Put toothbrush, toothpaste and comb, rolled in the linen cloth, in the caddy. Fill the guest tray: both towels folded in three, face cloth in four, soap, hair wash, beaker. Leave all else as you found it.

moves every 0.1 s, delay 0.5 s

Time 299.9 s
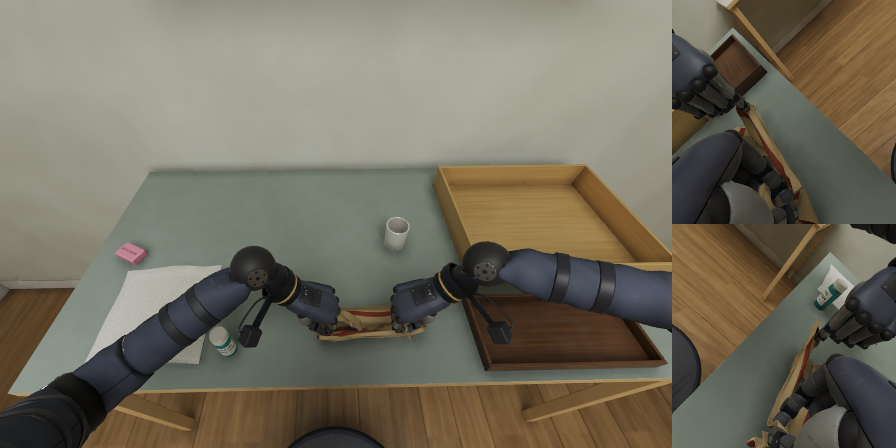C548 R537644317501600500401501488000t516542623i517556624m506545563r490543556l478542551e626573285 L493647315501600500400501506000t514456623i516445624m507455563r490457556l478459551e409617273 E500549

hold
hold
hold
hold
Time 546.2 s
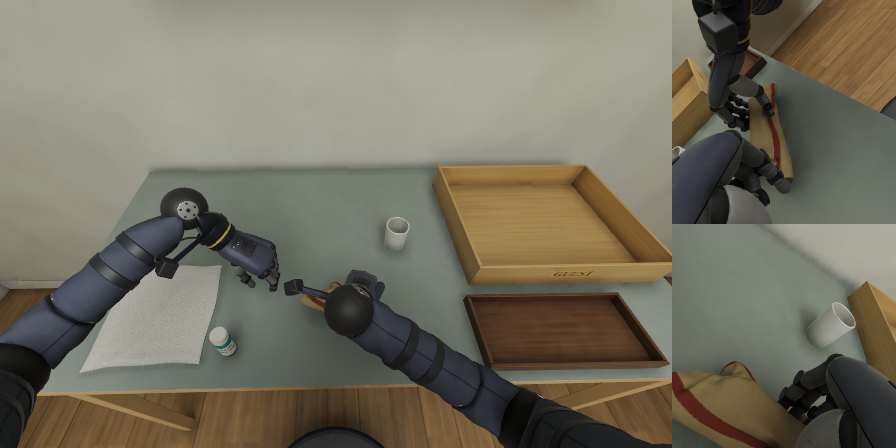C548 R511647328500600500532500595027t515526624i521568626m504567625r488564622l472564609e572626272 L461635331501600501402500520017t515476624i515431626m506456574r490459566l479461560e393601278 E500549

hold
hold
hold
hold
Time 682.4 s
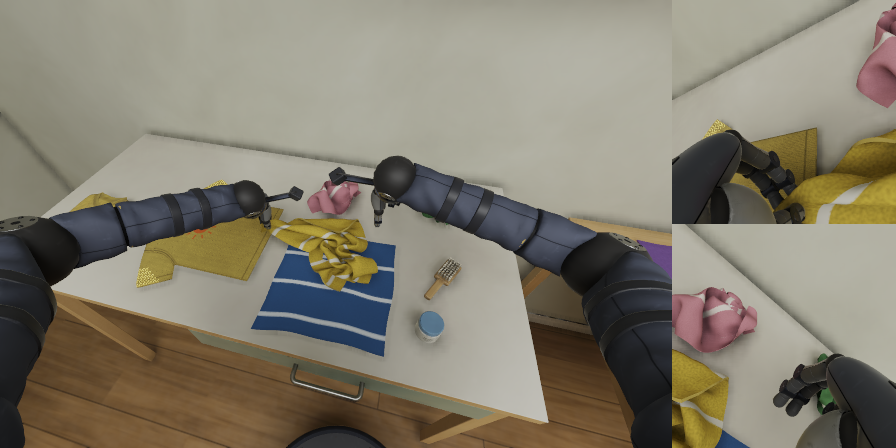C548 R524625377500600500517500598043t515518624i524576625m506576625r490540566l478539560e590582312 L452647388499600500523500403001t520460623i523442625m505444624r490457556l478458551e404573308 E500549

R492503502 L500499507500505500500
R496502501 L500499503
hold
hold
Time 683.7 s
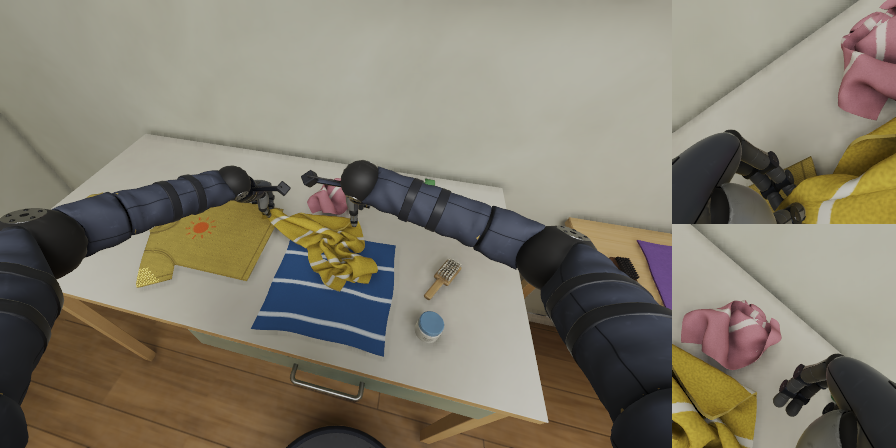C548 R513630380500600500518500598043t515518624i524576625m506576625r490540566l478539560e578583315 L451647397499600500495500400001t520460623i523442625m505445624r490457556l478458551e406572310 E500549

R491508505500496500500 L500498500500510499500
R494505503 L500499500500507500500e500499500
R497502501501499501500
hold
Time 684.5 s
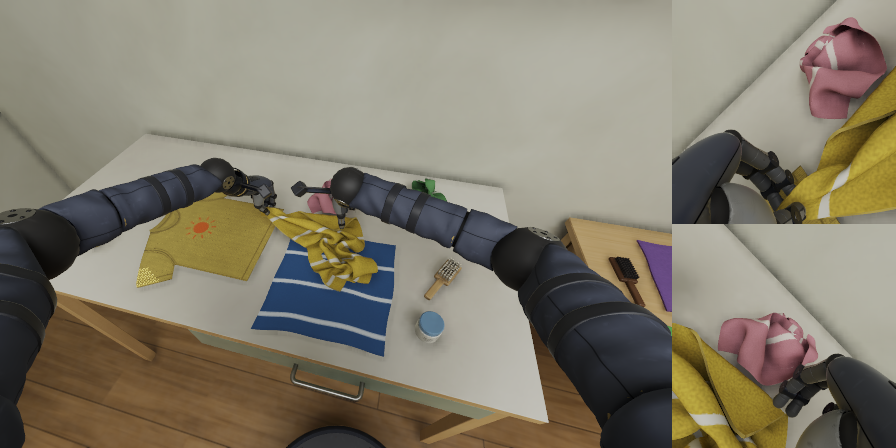C548 R504638386500600500503500600041t515519624i524575625m506575625r490540566l478539560e571586316 L450644398500600500461500408001t521460623i523442625m505446624r490457556l478458551e405570309 E500549

R497504501
R497507502
R496509502
R495512502
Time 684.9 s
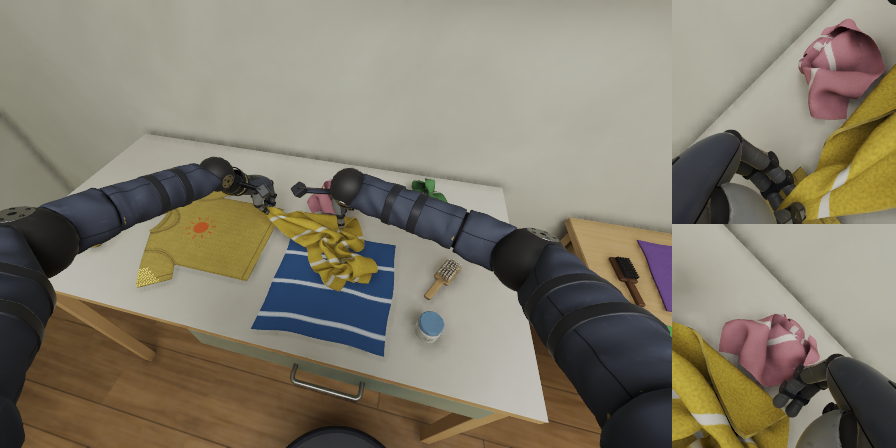C548 R504638386500600500503500600041t515519624i524575625m506575625r490540566l478539560e571586316 L450644398499600500461500408001t521460623i523442625m505446624r490457556l478458551e404570309 E500549

R495513503
R497511502
R498509502
R499509501
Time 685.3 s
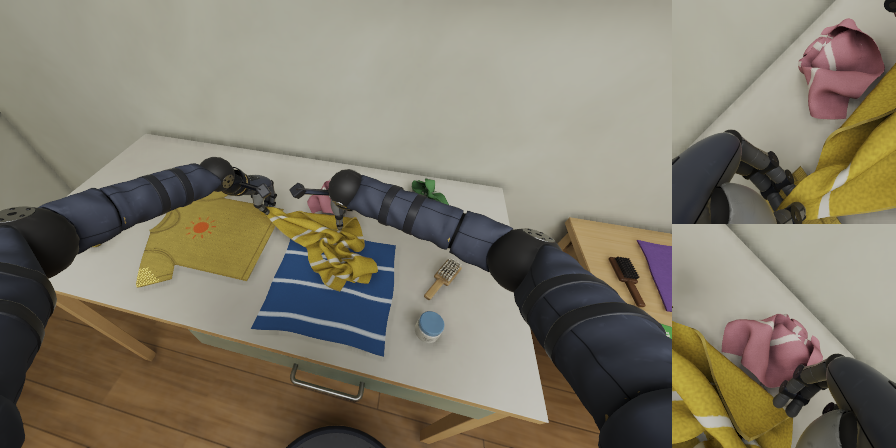C548 R502640386500600500503500600041t515519624i524575625m506575625r490540566l478539560e568587316 L450644398499600500461500408001t521460623i523442625m505446624r490457556l478458551e405570309 E500549

R499509500
R500509500
R500508500
R500506501
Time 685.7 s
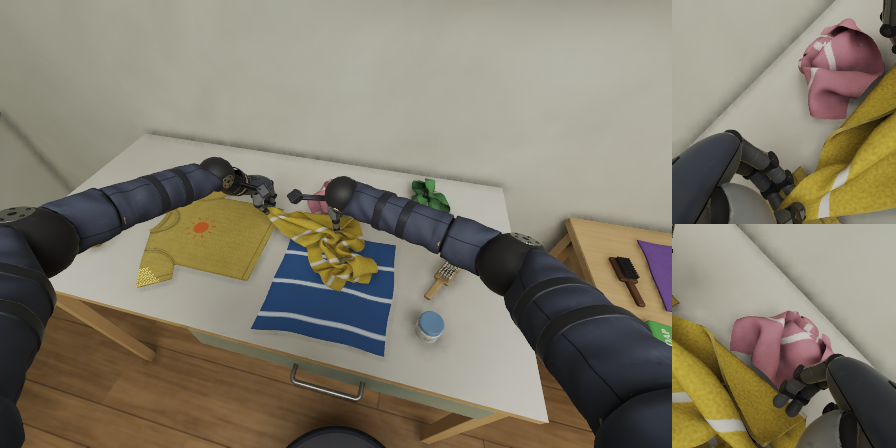C548 R501646387500600500503500600041t515519624i524575625m506575625r490540566l478539560e565588315 L451644397499600500461500408001t521460623i523442625m505446624r490457556l478458551e405570309 E500549

R500504501
R500503500
hold
R500501500
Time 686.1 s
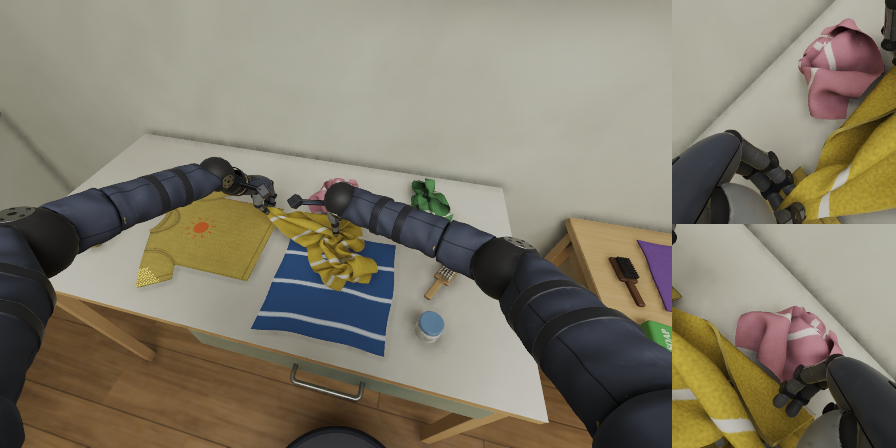C548 R500650388500600500503500600041t515519624i524575625m506575625r490540566l478539560e564590315 L451644398499600500461500408001t521460623i523442625m505446624r490457556l478458551e405570309 E500549

hold
hold
hold
R500497501e501495503
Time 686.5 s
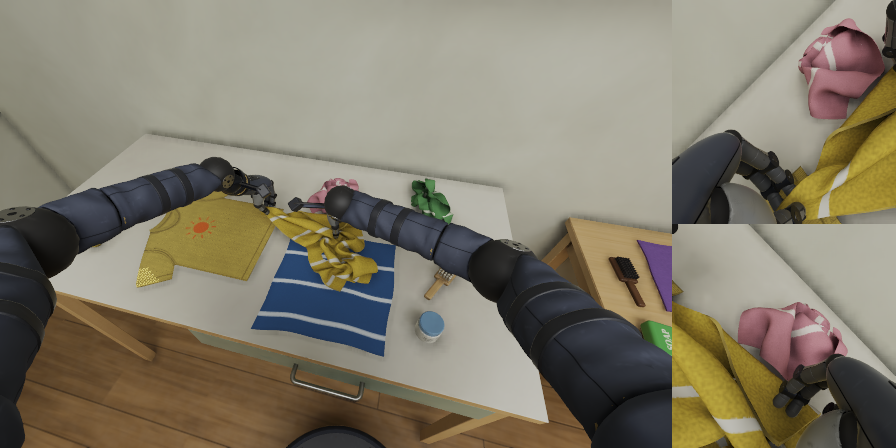C548 R500651388500600500503500600041t515519624i524575625m506575625r490540566l478539560e563591314 L450644398499600500461500408001t521460623i523442625m505446624r490457556l478458551e405570309 E500549

R500496503
R501497505
R500501505
R500503503
R500504501
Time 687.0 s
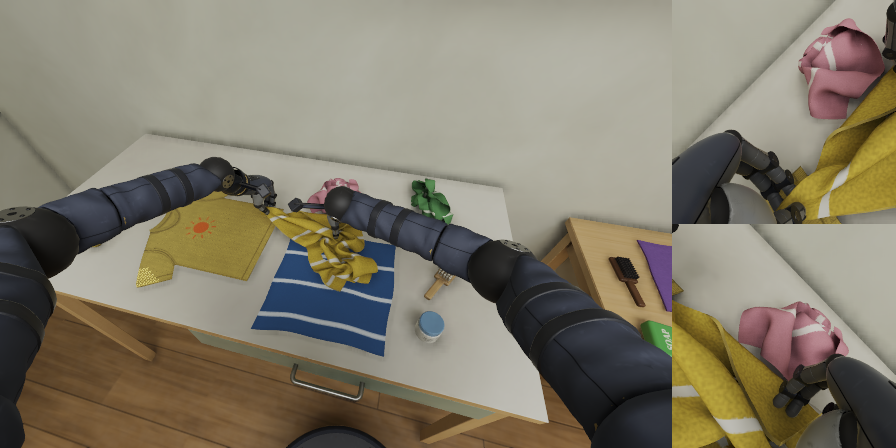C548 R500652388500600500503500600041t515519624i524575625m506575625r490540566l478539560e563590315 L450644398499600500461500408001t521460623i523442625m505446624r490457556l478458551e405570309 E500549

R500506500
R500507499
R500505499
hold
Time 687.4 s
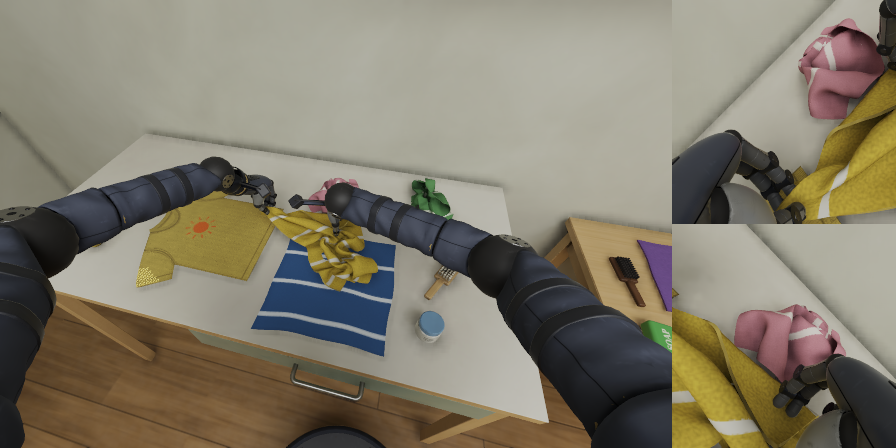C548 R500651390500600500503500600041t515519624i524575625m506575625r490540566l478539560e562589315 L450644398499600500461500408001t521460623i523442625m505446624r490457556l478458551e405570309 E500549

hold
hold
R500500499t500504500i500498500m500498500
R500500498t501514497i499494499m500493498r500500498l501501498
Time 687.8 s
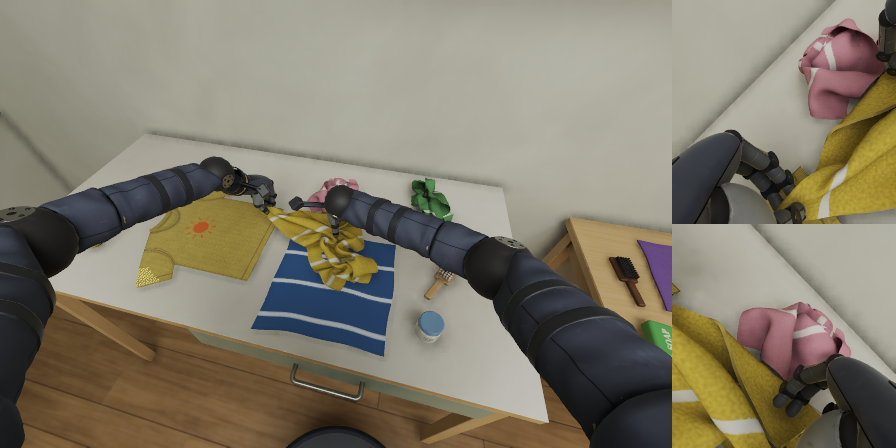C548 R500653390500600500503500600041t515519624i524575625m506575625r490540566l478539560e561590315 L450644398499600500461500408001t521460623i523442625m505446624r490457556l478458551e405570309 E500549

R500500498t502523494i499489498m499489497r500500497
R500500497t502524493i499487497m499488496l501501497
R500500497t501517495i499490498m500490498r500500497
R500500497i499491498m500492498r500500497l501500498
R500500497t501511496m500493498r500500497l500500498
R500500497t501513496i499491498m500492498r500500497l500500498
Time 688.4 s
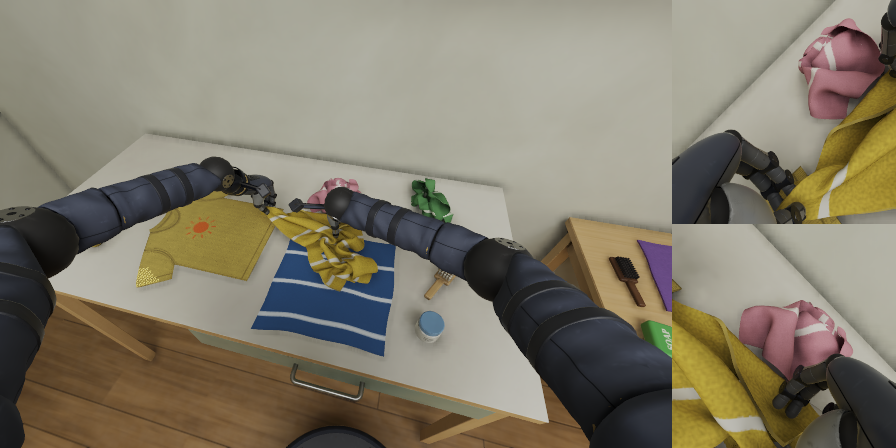C548 R500654389500600500503500600029t516527623i523571625m506570624r490540565l479539559e562590315 L450644398499600500461500408001t521460623i523442625m505446624r490457556l478458551e405570309 E500549

R500500497i499491498m500492498l500500498
R500500497t502514495i499490498m500491497r500501497l500501498
R500500497t502515494i499489497m499490496l500501498
R500500497t502516494i499489497r500501498l500501498
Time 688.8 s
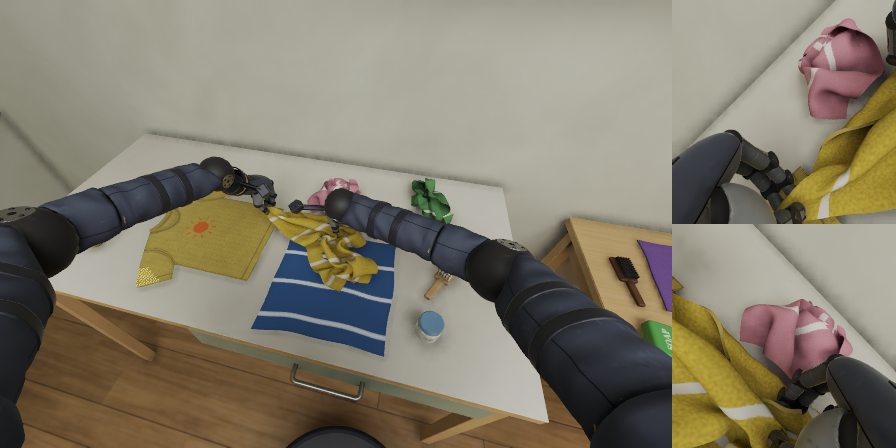C548 R500653388500600500503500600010t516539621i523564624m506563623r490540561l479540556e563590315 L450644398499600500461500408001t521460623i523442625m505446624r490457556l478458551e405570309 E500549

R499500497i499489497r500501498
Rm500490497l500501499
R500500498t502517493i499488496m500489496r499501499
R500500499r499502499
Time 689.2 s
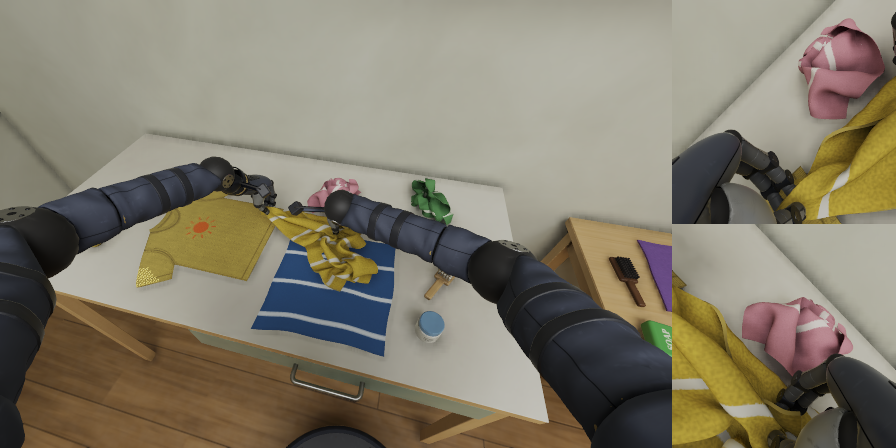C548 R500654387500600500503500600008t516539621i523563625m507562624r490541558l478540553e563591314 L450644398499600500461500408001t521460623i523442625m505446624r490457556l478458551e405570309 E500549

Rt502518493i499488496
hold
Rm499489495
R500499500t501516494m499490496
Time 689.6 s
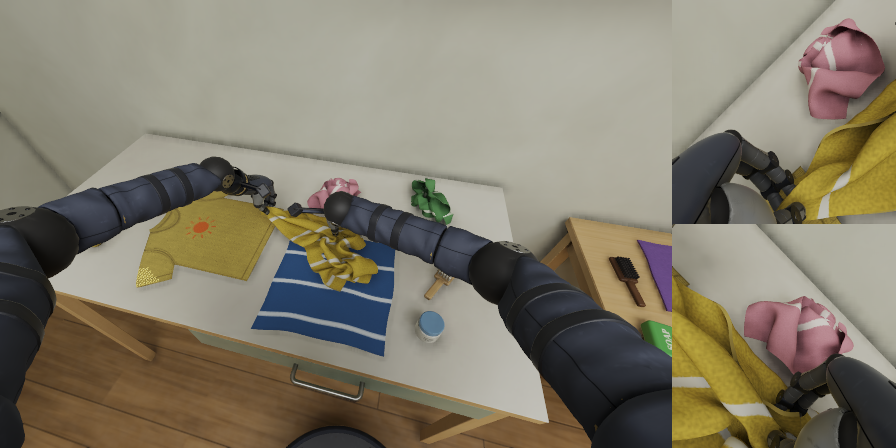C548 R500654386500600500503500600008t516539622i523562625m506561624r490542556l478542551e564591314 L450644398499600500461500408001t521460623i523442625m505446624r490457556l478458551e405570309 E500549

R500498499t501514495i499490497m499491497
R500496499t501512496m499492497r500500501
R501495499t500505499i499494499m500495498r500498504l500500502
R501495499t499496501i500499500m500501500r500498507l501497505
R500495499t499493501i500501500m500502500r500498508l501497507
R500496500t499493501m500502500
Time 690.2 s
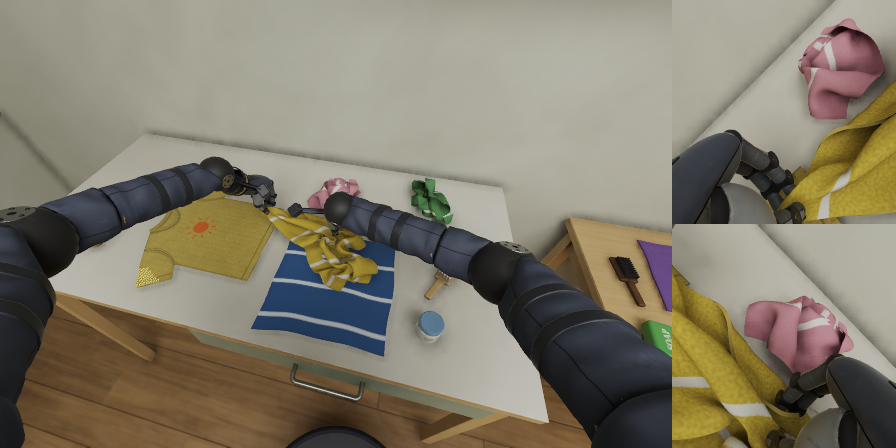C548 R500653386500600500503500600008t516539622i523562625m507561625r490543556l478542551e564591314 L450644398499600500461500408001t521460623i523442625m505446624r490457556l478458551e405570309 E500549

Rt499495501i500501500m500502500r500499503l500500504
Rm500501500r500500502
Rt500501500
Rm500499500
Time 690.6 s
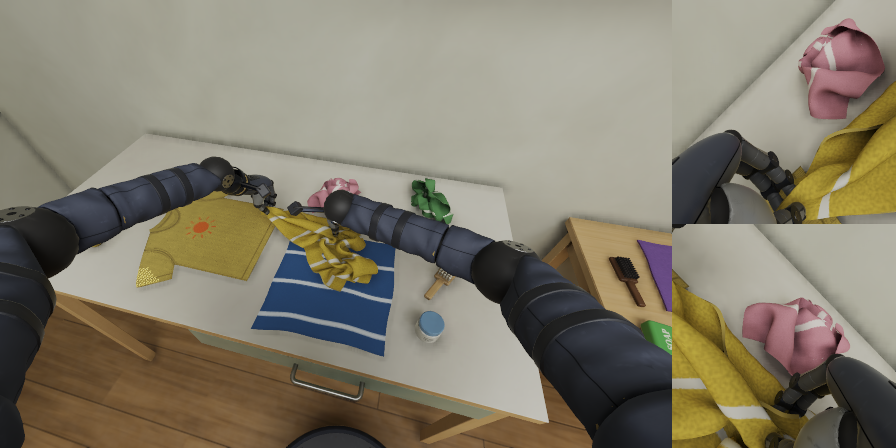C548 R500652385500600500503500600012t516535624i524562626m507561625r490541561l478540555e565591314 L450644398499600500461500408001t521460623i523442625m505446624r490457556l478458551e405570309 E500549

Rt500503500i500499500
Rt500507498i499497499m500497499r500500499l501500499
Rt501512497i499494498m500495498r500500497l501500497
Rt501512496i499494498m500494498
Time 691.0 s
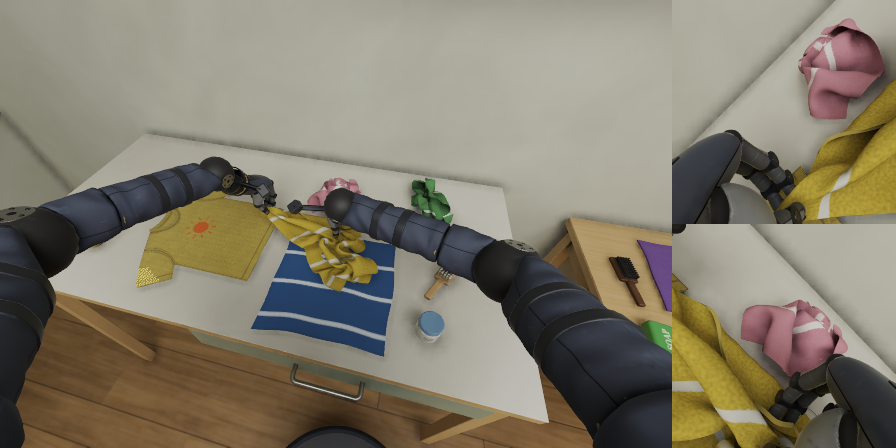C548 R500651386500600500503500600019t515530625i524563626m506563625r490541566l478539560e565590314 L450644398499600500461500408001t521460623i523442625m505446624r490457556l478458551e405570309 E500549

Rt501512496i499494498m499494498r500500497l501500497
R500500500t502518493i499491497m499492496r500500497l501500498
Rt503520492i499489497m499491496l501501498
Rt503522490i498488496m500490495r500500497l500500498
R500500500t503523490i498488496m500489495l500500498
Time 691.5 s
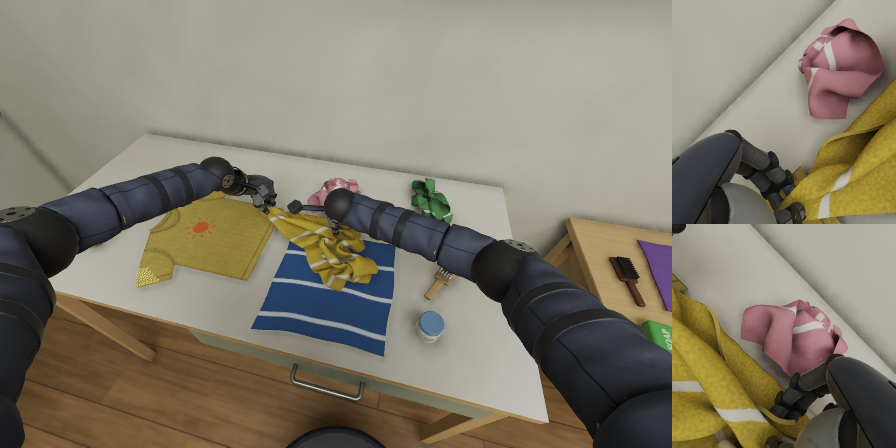C548 R500651386500600500503500600009t515536623i523560625m507560624r490541564l479539558e565590314 L450644398499600500461500408001t521460623i523442625m505446624r490457556l478458551e405570309 E500549

Ri498488495r500501497l500500498
R500501501t503523490i498487495r500501497l500501498
Rm498489495l500501498
Rr500501498
Rt503524489l500501499
Rr500501499
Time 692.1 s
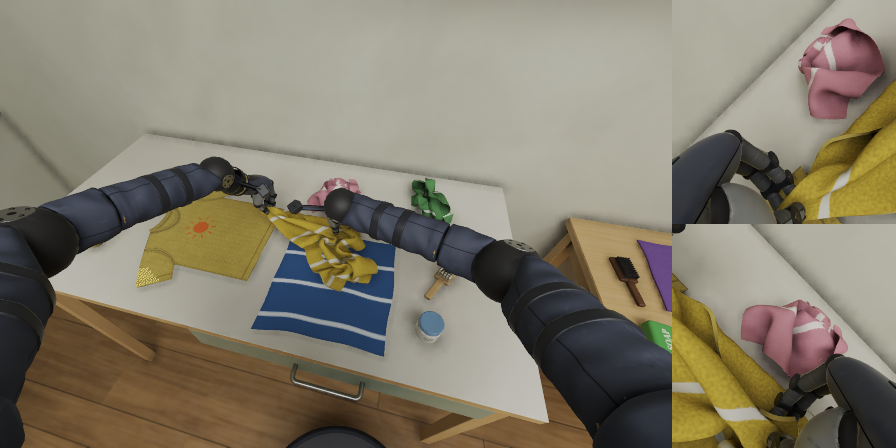C548 R500651386500600500503500600006t515538623i523559625m507559624r490540559l479540554e565590314 L450644398499600500461500408001t521460623i523442625m505446624r490457556l478458551e405570309 E500549

Rr500502499
hold
hold
R501499500
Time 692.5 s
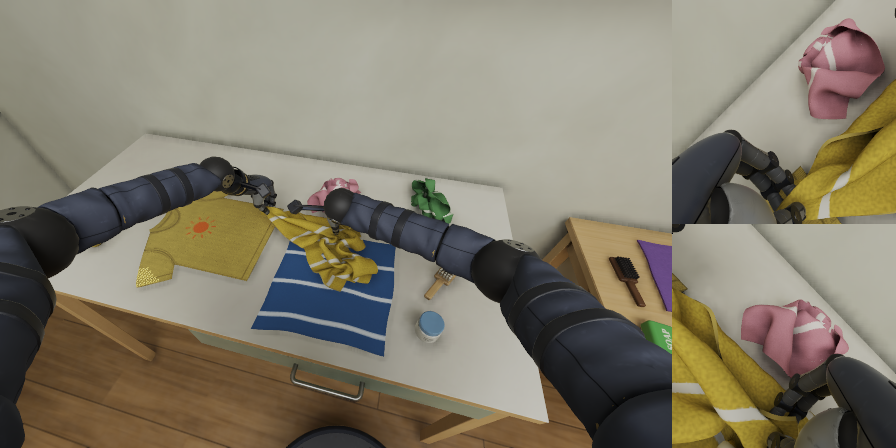C548 R500651386500600500503500600005t515539623i523559625m505558624r490543556l478541551e565590314 L450644398499600500461500408001t521460623i523442625m505446624r490457556l478458551e405570309 E500549

R502497501
R502495502500501500500
R503493503500502500500
R503492503500502500500
R504492503500502500500
R505493504500502500500
R505493504500502500500
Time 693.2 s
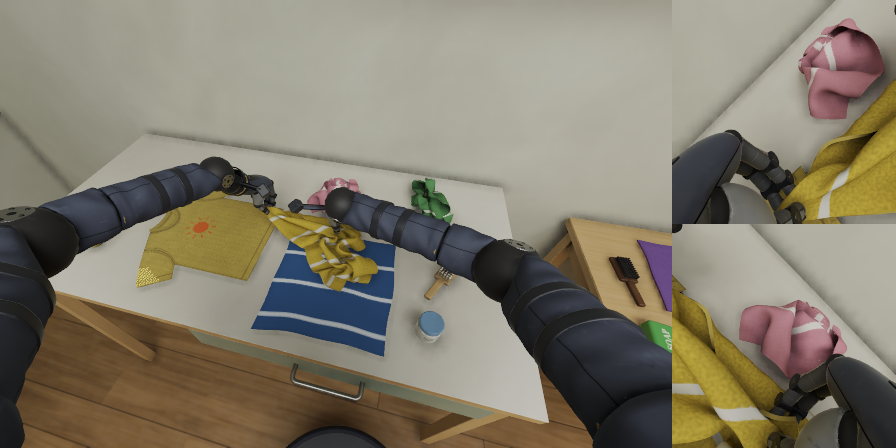C548 R501651386500600500503500600005t514539623i523559625m505558624r490543556l478541551e565590314 L450644398499600500461500408001t521460623i523442625m505446624r490457556l478458551e405570309 E500549

R504493504500502500500
R503494503500502500500
R502496502
R502497501500501500500
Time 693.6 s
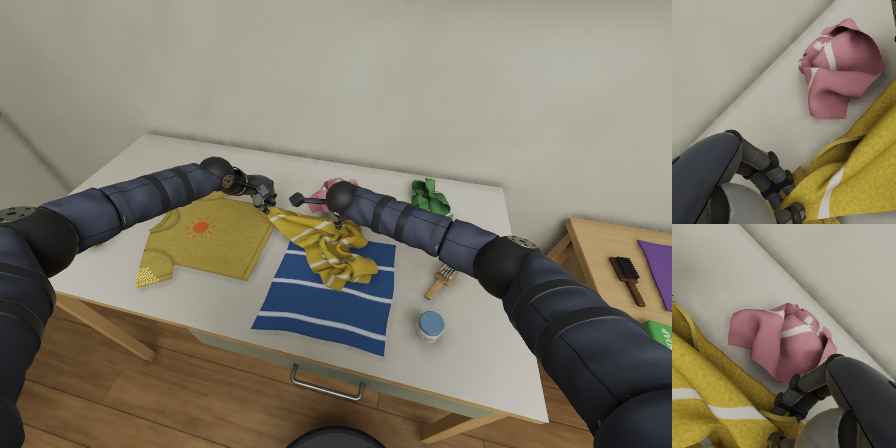C548 R502647388500600500506500600005t514539623i523559625m505558624r490543556l478541551e565589315 L451644398500600500461500408001t521460623i523442625m505446624r490457556l478458551e405570309 E500549

hold
hold
hold
R500497500
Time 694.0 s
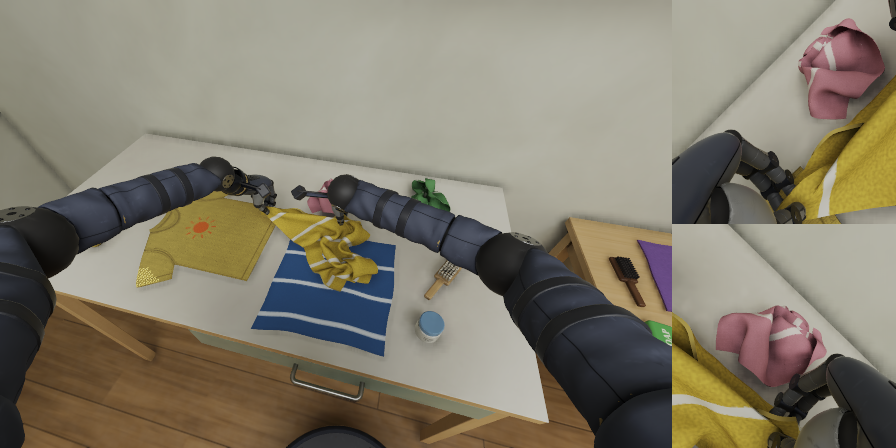C548 R504645389500600500509500600005t514539623i523559625m505558624r490543556l478541551e566588316 L451644398499600500461500408001t521460623i523442625m505446624r490457556l478458551e405570309 E500549

R500494501
R500490502
R499487503e500491504
R498483504
R498481504
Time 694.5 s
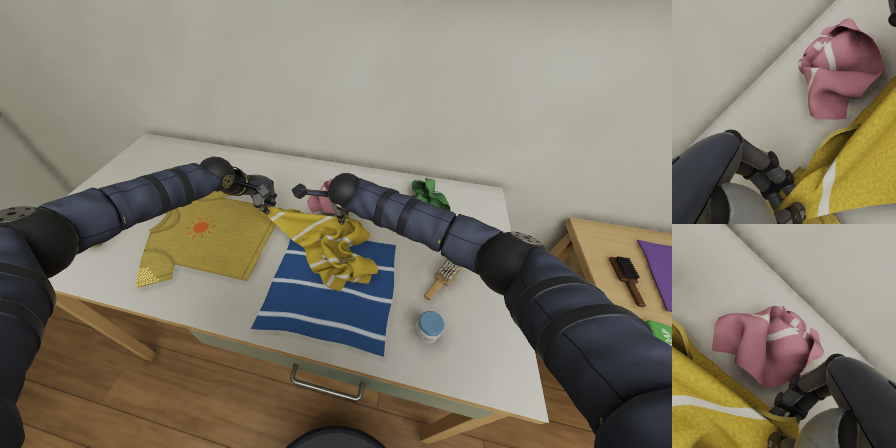C548 R504644390500600500509500600005t514539623i523559625m505558624r490543556l478541551e566587316 L451644398499600500461500408001t521460623i523442625m505446624r490457556l478458551e405570309 E500549

R497481505
R496482505
R495481506500499500500
R495481506
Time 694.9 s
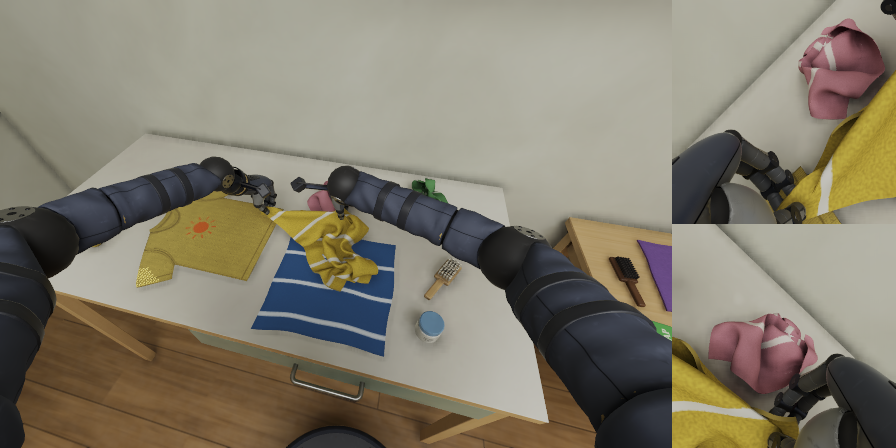C548 R503639391500600500509500600005t514539623i523559625m505558624r490543556l478541551e566584317 L450644398499600500461500408001t521460623i523442625m505446624r490457556l478458551e405570309 E500549

R494481506500499500500
R494483506500499500500
R494486505500498500500
R495487504
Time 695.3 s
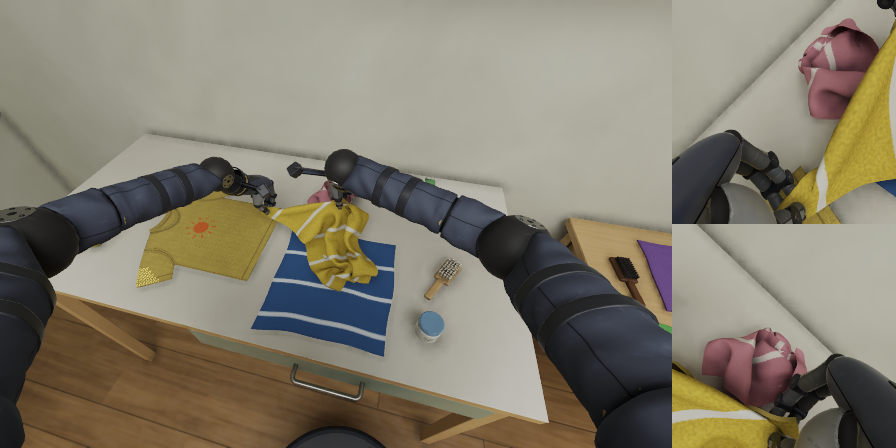C548 R502631393500600500509500600005t514539623i523559625m505558624r490543556l478541551e564581319 L450644398499600500461500408001t521460623i523442625m505446624r490457556l478458551e405570309 E500549

R497490503
R498494503
R498497502
R499498500
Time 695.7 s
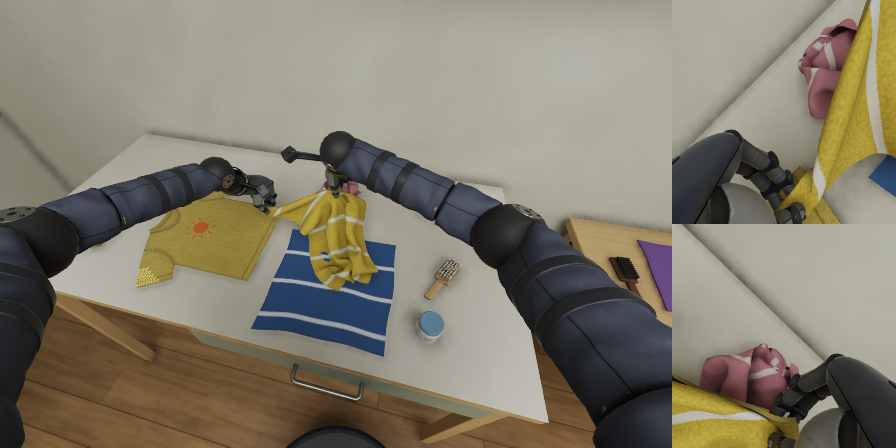C548 R499623396500600500507500600005t514539623i523559625m505558624r490543556l478541551e561577321 L451644398500600500461500408001t521460623i523442625m505446624r490457556l478458551e405570309 E500549

hold
hold
hold
hold
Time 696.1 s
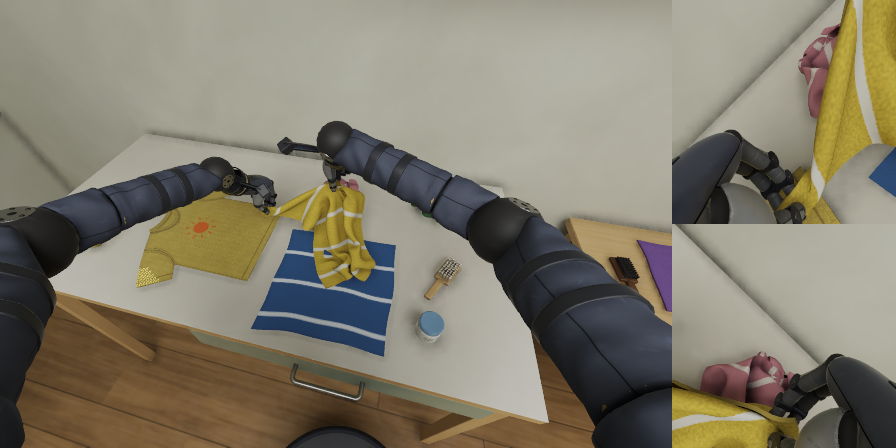C548 R498621397500600500506500600005t514539623i523559625m505558624r490543556l478541551e559575321 L451644398500600500461500408001t521460623i523442625m505446624r490457556l478458551e405570309 E500549

R501497500t503521492i498488496m500490496
R502495500t503516494i499491497m501493497
R502494501t502512496i499492498m501494498
R502494501t502510497i500493498m500495498
R502495500t501509497i499494498
R502495500t501508498m500496499
